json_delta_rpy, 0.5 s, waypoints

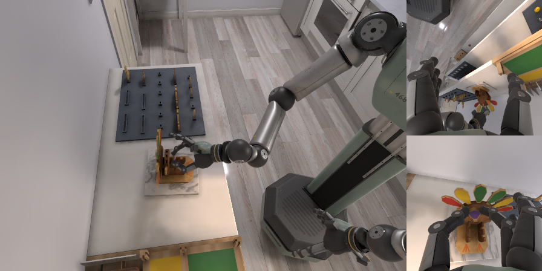R 731 -354 199, 69 -58 -43, -46 -81 37, 16, tips 0 -18 145, 23 78 145, 0 16 146, -23 78 145. L 504 85 184, 10 -41 -90, 97 24 0, 126, tips 0 76 145, 23 -74 147, 0 -74 147, -23 -74 147. Base. Camera 909 57 954, -34 -48 -81, -85 53 4

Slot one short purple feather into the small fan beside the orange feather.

{"right": {"position": {"x": 19.7, "y": -10.0, "z": -6.0}, "rotation": {"roll": -0.2, "pitch": 0.3, "yaw": 0.2}, "grip": 0.01, "thumb": {"thumb_x": 0.0, "thumb_y": 5.3, "thumb_z": -1.9}, "index": {"index_x": 0.0, "index_y": 0.7, "index_z": -0.1}, "middle": {"middle_x": 0.0, "middle_y": -9.0, "middle_z": -3.0}, "ring": {"ring_x": 0.0, "ring_y": 0.6, "ring_z": -0.1}}, "left": {"position": {"x": -0.1, "y": -1.1, "z": 0.1}, "rotation": {"roll": 0.2, "pitch": -0.2, "yaw": -0.2}}, "base": {"forward": -0.2, "left": 0.3, "turn_left": 0.0}}
